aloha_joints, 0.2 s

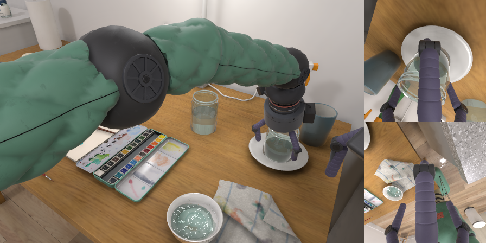R joints -8 24 14 89 -23 59 21, 551 -157 218, 0 0 -100, 0 -100 0, 102. L joints -11 85 -5 35 -24 50 -82, 812 2 46, 35 -8 -94, -91 21 -35, 101. Torso joints 155. Camera 246 -65 474, 68 45 -58, 55 -83 0
[-0.192, 1.481, -0.085, 0.608, -0.421, 0.866, -1.436, 1.00, -0.138, 0.416, 0.243, 1.545, -0.410, 1.025, 0.368, 1.00, 0.155]

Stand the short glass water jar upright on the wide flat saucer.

[-0.199, 1.454, -0.087, 0.622, -0.417, 0.883, -1.437, 1.00, -0.138, 0.416, 0.243, 1.545, -0.410, 1.025, 0.368, 1.00, 0.155]
